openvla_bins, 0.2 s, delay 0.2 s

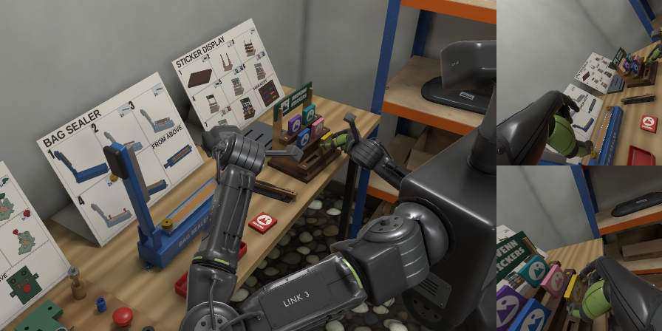R 239 -73 1548, -66 9 75, 64 -46 62, 30, tips 15 16 124, 16 77 126, 6 45 63, -10 43 56, -22 42 51. L -46 -5 1083, -18 51 84, 15 86 -49, 41, tips 15 -8 124, 14 -85 125, 6 -43 74, -10 -41 66, -21 -39 60. Base. Camera 946, 0 -80 -60

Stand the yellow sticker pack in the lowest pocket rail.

128 128 128 128 128 128 114 128 124 128 128 132 128 128 128 132 128 128 131 129 126 130 128 128 128 128 128 128 109 128 128 128 128 128 128 128 128 128 128 128 128 128 128 128 128 128 128
